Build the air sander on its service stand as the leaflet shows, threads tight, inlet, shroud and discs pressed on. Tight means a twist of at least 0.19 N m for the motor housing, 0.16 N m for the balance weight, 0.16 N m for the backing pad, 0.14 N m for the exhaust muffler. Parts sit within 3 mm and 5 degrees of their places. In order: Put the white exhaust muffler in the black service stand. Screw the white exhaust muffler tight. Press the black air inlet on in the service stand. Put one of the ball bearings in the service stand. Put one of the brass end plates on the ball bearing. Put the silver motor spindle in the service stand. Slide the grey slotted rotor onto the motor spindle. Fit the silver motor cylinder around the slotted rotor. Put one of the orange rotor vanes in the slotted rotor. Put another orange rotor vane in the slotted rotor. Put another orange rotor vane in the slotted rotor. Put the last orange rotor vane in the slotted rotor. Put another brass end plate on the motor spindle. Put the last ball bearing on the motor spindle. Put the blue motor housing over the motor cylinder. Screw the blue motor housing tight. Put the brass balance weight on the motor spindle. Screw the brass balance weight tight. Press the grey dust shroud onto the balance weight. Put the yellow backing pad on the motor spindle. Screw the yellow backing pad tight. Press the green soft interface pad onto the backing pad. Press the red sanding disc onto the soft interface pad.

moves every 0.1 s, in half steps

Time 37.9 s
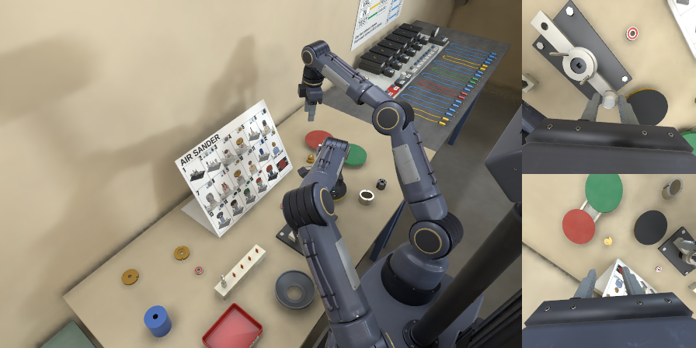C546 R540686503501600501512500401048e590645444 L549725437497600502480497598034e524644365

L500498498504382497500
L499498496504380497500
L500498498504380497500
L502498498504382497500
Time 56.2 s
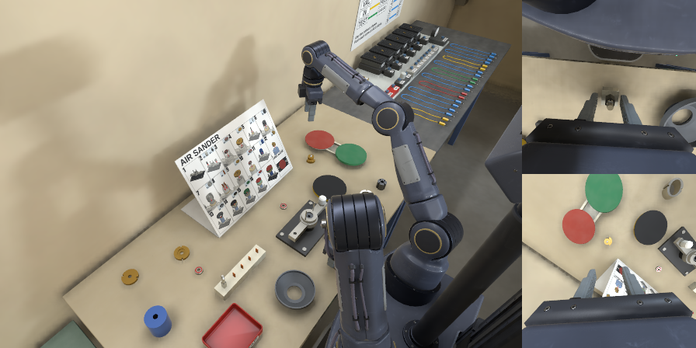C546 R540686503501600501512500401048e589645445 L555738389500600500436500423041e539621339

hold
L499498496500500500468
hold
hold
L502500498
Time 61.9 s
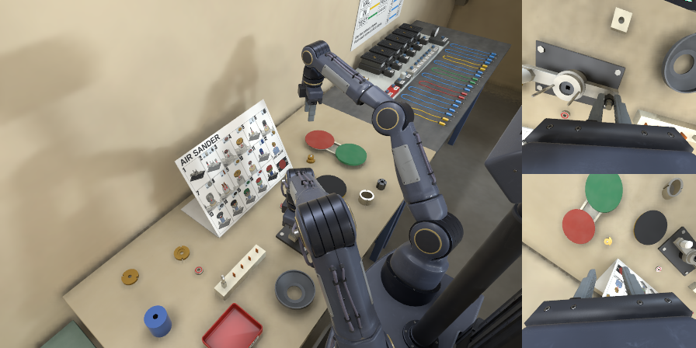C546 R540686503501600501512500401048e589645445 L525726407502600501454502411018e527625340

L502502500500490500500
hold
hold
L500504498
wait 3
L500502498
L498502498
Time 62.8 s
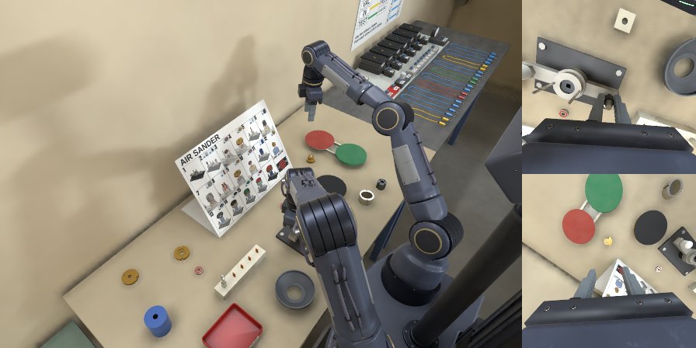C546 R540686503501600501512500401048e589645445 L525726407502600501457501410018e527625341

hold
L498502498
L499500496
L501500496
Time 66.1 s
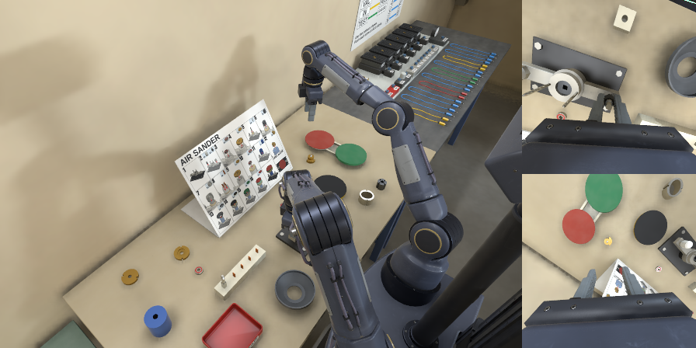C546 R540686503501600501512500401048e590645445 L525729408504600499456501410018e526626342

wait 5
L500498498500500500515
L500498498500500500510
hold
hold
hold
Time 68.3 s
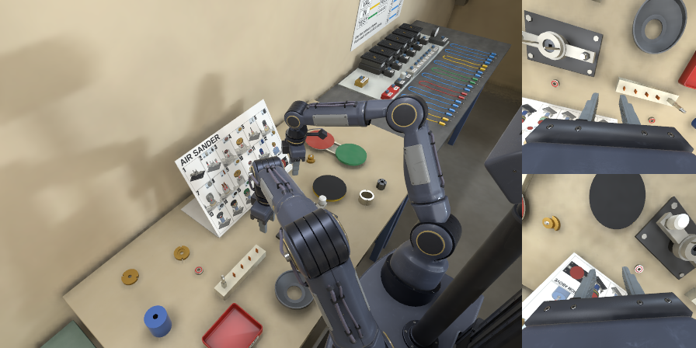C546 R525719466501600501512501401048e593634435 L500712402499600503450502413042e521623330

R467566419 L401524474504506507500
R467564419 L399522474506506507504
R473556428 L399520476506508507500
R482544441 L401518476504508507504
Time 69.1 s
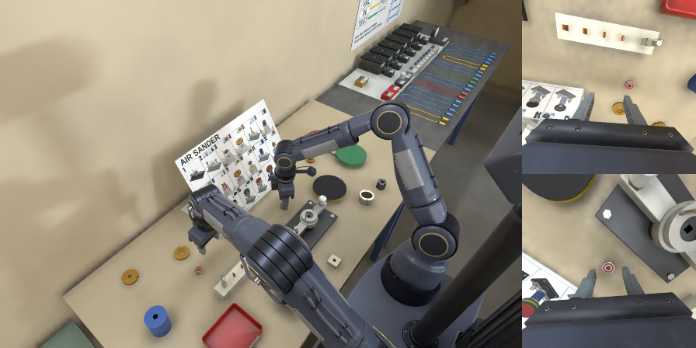C546 R517737445501600501512501401048e583637432 L456722391490599510441503419057e506631328

R502498500 L400530472504508507500
L403528475504506507504
L403522475506506507500
L403518475506508507504
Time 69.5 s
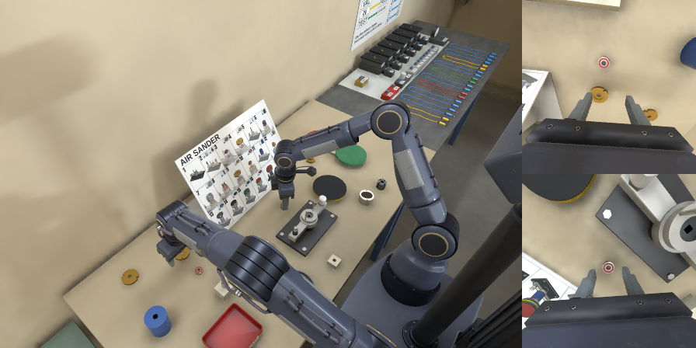C546 R517737445501600501512501401048e583637432 L435728386486598514436502423065e496639327

L403516475504508509500
L401516474504506509503
L405518475506506507500
L412520477506508507503
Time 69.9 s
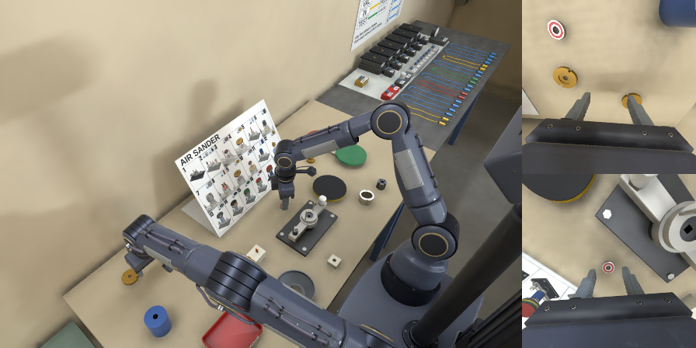C546 R517737445501600501512501401048e583637432 L413732381483597518432501427071e486650327

L422518479504506507500
L433514481503504505500
L446510487503504505500
L464508493
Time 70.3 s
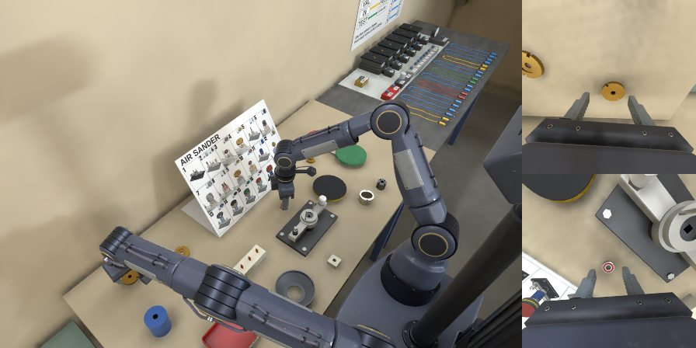C546 R516737445501600501512501401048e583637432 L400735378480596521430501429071e479663327

L483502497
L498500498500500502504
hold
hold
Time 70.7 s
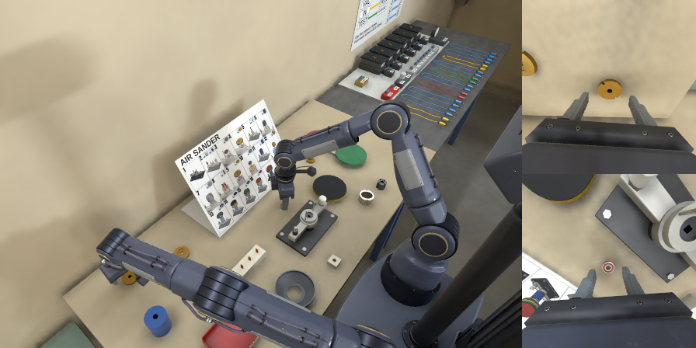C546 R517737445501600501512501401048e583637432 L398736377479595521429500429075e478665328

hold
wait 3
L502496500500500500503
L502496502
R502500502 L505498503
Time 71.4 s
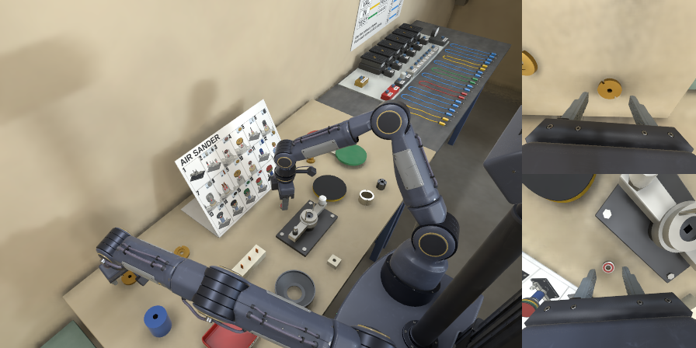C546 R517737445501600501512501401048e583637432 L398736377479595521429500429075e478665328

hold
L504498499500500500495
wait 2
L502498500500500500504
hold
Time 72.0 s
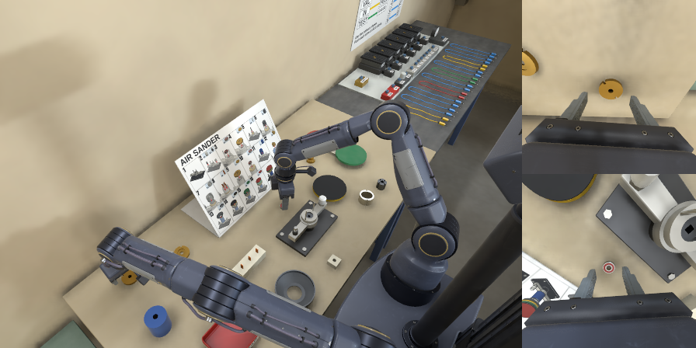C546 R517737445501600501512501401048e583637432 L398736378479596521429500429078e478665328

hold
hold
hold
hold
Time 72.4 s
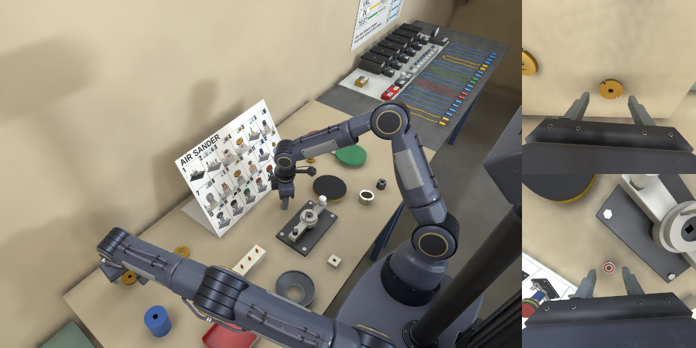C546 R517737445501600501512501401048e583637432 L398736378479596521429500429072e478665328

hold
R506510499
R508522500
R507524503
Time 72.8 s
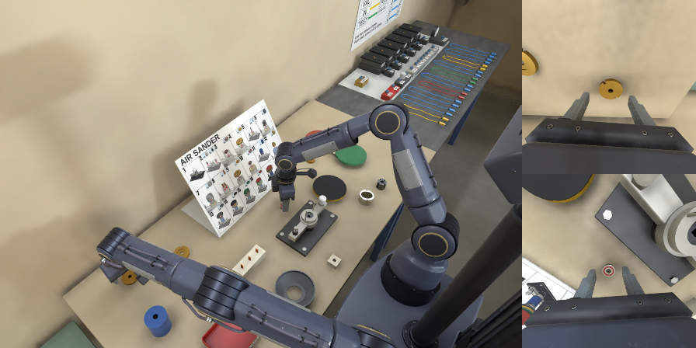C546 R517740445501600501512501401048e582637433 L398736378479596521429500429072e478665328

R505518503
R502508502
R502502500
hold
R502498498498500500466
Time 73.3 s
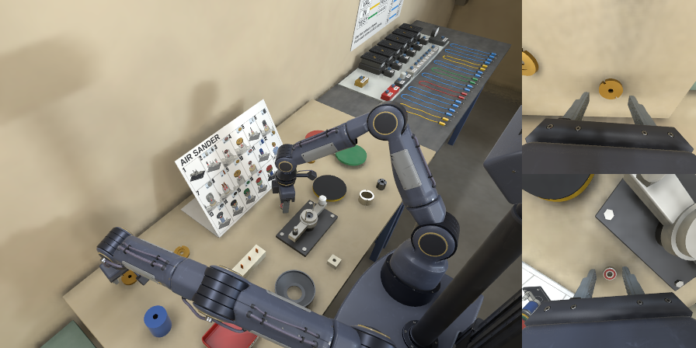C546 R517742445501600501512501401048e582638433 L398736378479596521429500429072e478665328

hold
hold
hold
hold
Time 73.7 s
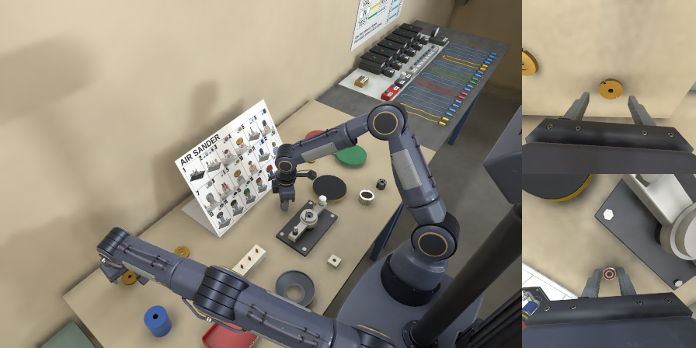C546 R517742445501600500512500401025e582639434 L398736378479596521429500429072e478665328

hold
hold
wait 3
R504474499
R507446496
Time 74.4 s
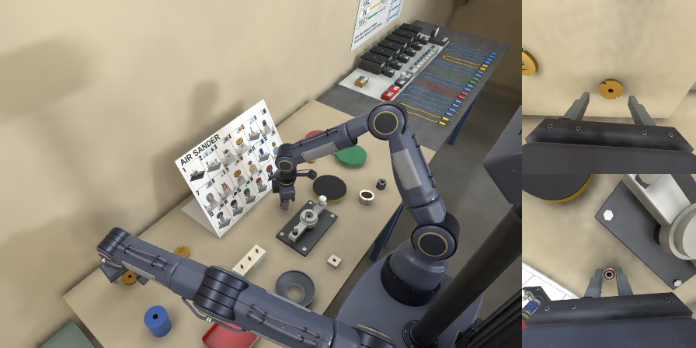C546 R518741445501600500512500401024e583638433 L398736378479596521429500429072e478665328

R519428484500496502500
R532426467500492500500
R541426453500488500500
R546430446500486500500
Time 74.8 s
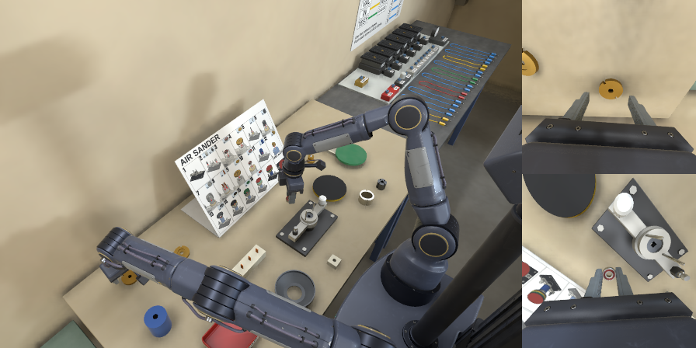C546 R522726440500600500516500401024e593629428 L398736378479596521429500429072e478665328

R547428441500486500500
R547430441500486498500
R546446446500486498500
R543466452500488498500
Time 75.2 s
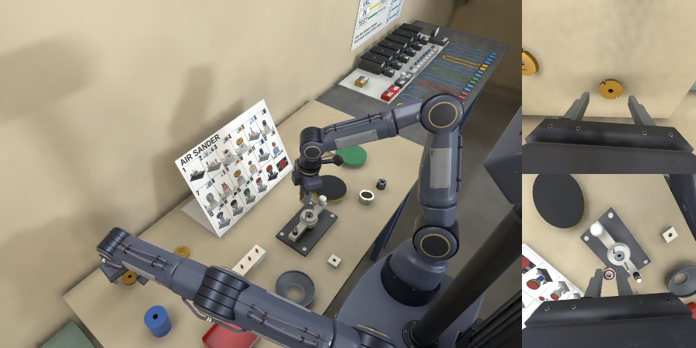C546 R532711428500600501526501403024e606622421 L398736378479596521429500429072e478666328

R528500470
R512532487
R502544500 L502498500
R502540500
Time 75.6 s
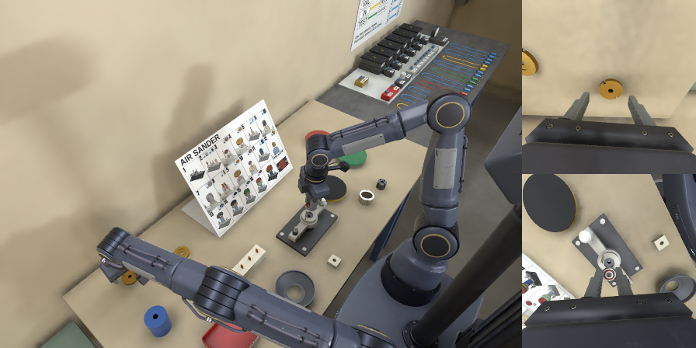C546 R536715423501600500530500405024e607622420 L398736378479596521429500429072e478666328

R504530499
R505520497
R504510497
hold
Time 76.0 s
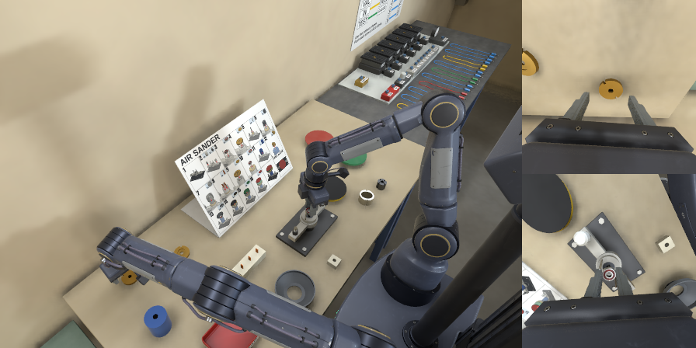C546 R537720422501600500530500405024e605622421 L398736378479596521429500429072e478665328

hold
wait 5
R504500501500498498500
R504504501
R504508501
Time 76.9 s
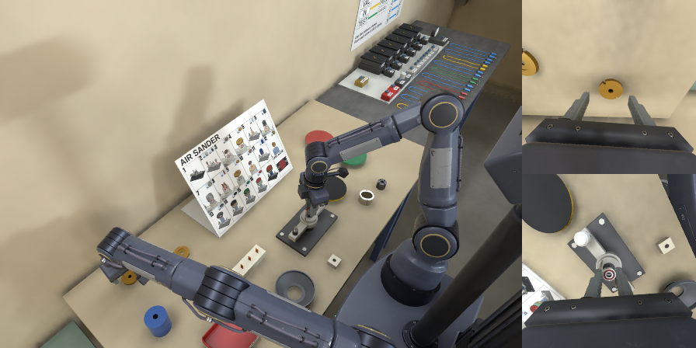C546 R537720422502600500531500405024e605623421 L398736378479596521429500429072e478665328

R504510501502500500500
R504510501
R502510500
R500510500
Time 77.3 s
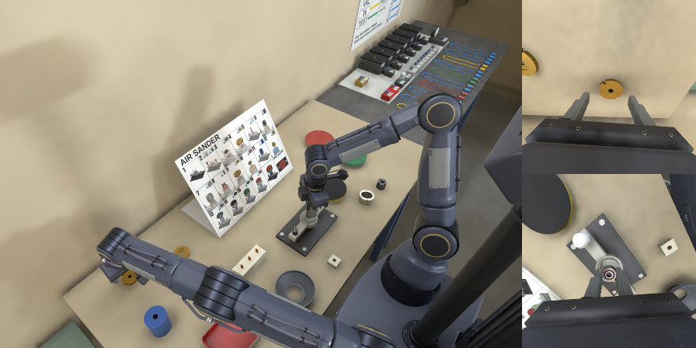C546 R537723423502600501531500405024e604623422 L398736378479596521429500429072e478665328

R500510500
R502508500
R504508499
R502498500
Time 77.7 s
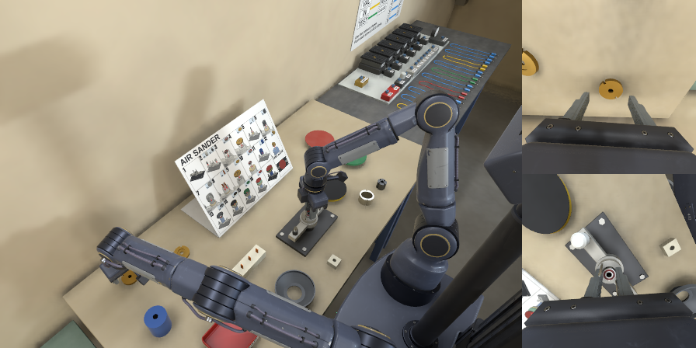C546 R537724423502600501531501405024e603623422 L398736378479596521429500429072e478665328

R502498500
hold
hold
hold
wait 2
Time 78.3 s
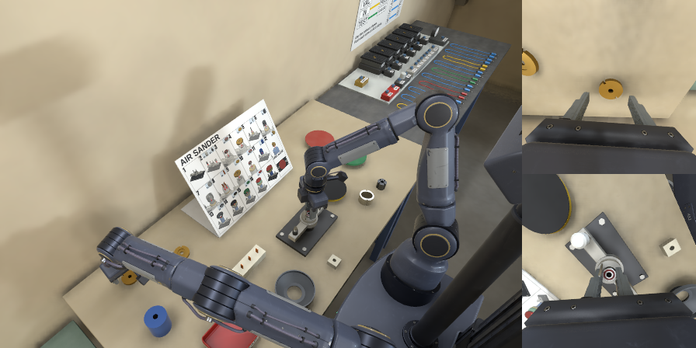C546 R537724423502600501531500405024e603623422 L398736378479596521429500429072e478665328

R502500500500498500500
R502502498500494500500
R502502498500492500500
R502504498500492500500
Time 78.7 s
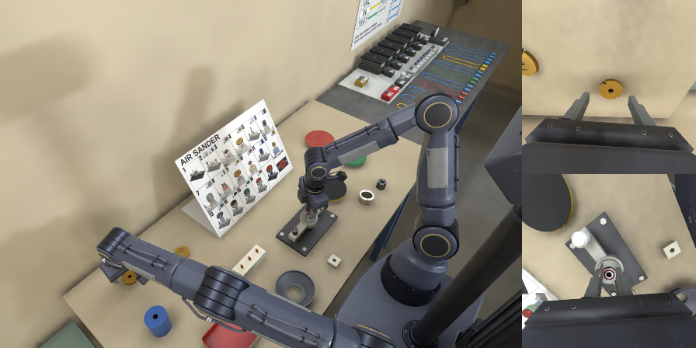C546 R537725423502600501535501406024e603623422 L398736378479596521429500429072e478665328

R502502498498492500500
R502502498498492500500
R502502498500492500500
R502502500500492500500
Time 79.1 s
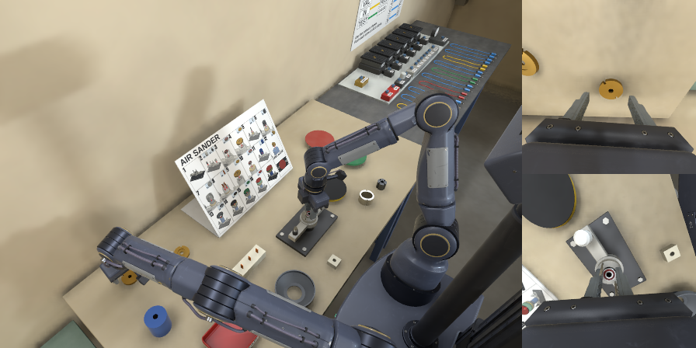C546 R537725423502600501540501408024e603624422 L398736378479596521429500429072e478665328

R502502500500492500500
R502502500500492500500
R500502500500494500500
R500502498
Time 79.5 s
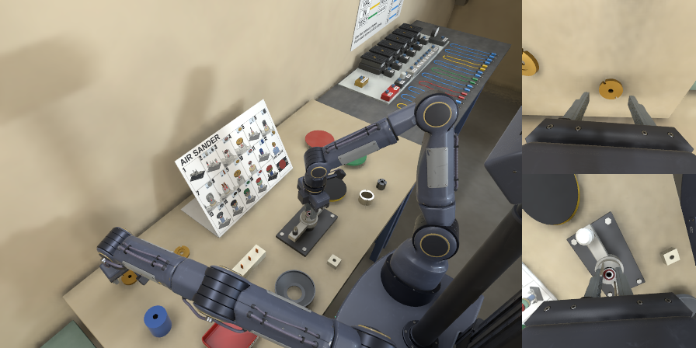C546 R537725423502600501544500410024e603624423 L398736378479596521429500429072e478665328

hold
hold
R502502498
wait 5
R500502498
hold
hold
R499504496
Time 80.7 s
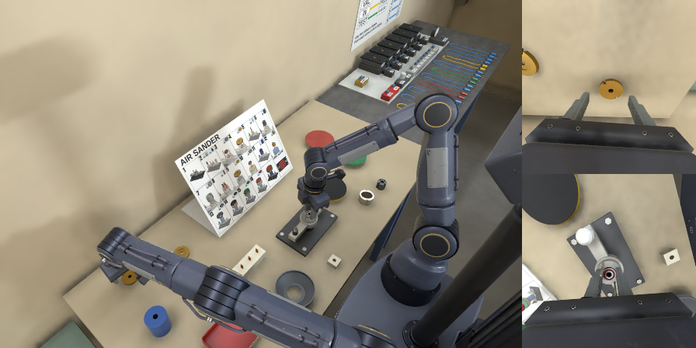C546 R537725423502600502544500410024e602624423 L398736378479596521429500429072e478665328

R501502496
R502502498
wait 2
R502502500
R500502500
hold
R500502498
